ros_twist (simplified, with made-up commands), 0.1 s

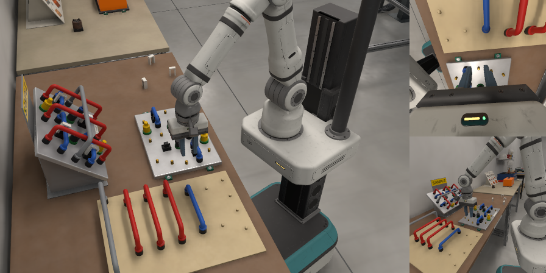R 460 -19 99, 0 0 -100, 94 -35 0, 27. Base. Camera 1025 783 978, -47 -60 -64, -79 62 0

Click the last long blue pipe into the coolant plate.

twist: {linear: {x: 0.126, y: 0.213, z: -0.009}, angular: {x: 0.00, y: 0.00, z: 0.00}}
gripper: {position: 0.027}
cmd_vel: {linear: {x: 0.000, y: 0.000}, angular: {z: 0.00}}
